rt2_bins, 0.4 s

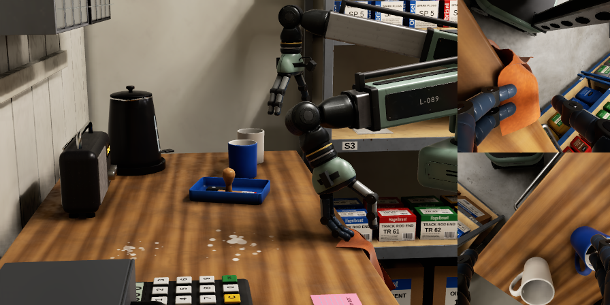R 618 125 1063, 0 0 -100, 0 100 0, 126, tips 0 -75 146, 12 74 147, -12 74 147. L 163 500 909, -48 -13 -87, -84 -23 50, 40, tips 0 30 146, 12 -28 147, -12 -28 146. Camera -524 1639 1365, 66 -72 -22, -74 -67 -1

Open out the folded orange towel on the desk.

0 128 128 128 128 128 128 0 128 128 128 128 128 128 128 128 128 128 128 128 128 128 128 167 128 128 128 128 128 128 128 128 128
